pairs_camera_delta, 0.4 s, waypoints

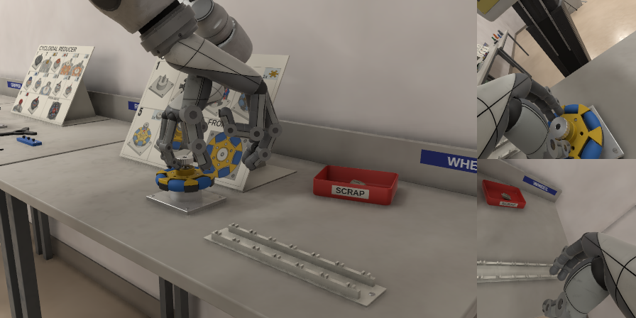R -13 -3 559, 0 96 26, 98 -6 21, 38, tips 14 23 134, 25 78 136, 7 78 135, -11 44 71. L -100 -2 871, 0 96 27, 64 -21 74, 39, tips 14 -23 134, 26 -79 136, 7 -78 136, -11 -43 69. Camera 1114, 0 -96 -26

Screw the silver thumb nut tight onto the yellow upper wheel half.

R: position x=+0 y=+0 z=+0 grip=+1 thumb thumb_x=+0 thumb_y=-1 thumb_z=+0 index index_x=+0 index_y=+0 index_z=+0 middle middle_x=+0 middle_y=+0 middle_z=+0 ring ring_x=+0 ring_y=+0 ring_z=+0 | L: position x=+0 y=+0 z=+2 rotation rx=-0.3 ry=-49.0 rz=-14.0 grip=-2 thumb thumb_x=+0 thumb_y=-1 thumb_z=+0 index index_x=+0 index_y=+1 index_z=-1 middle middle_x=+0 middle_y=+0 middle_z=+0 ring ring_x=+0 ring_y=+0 ring_z=+3
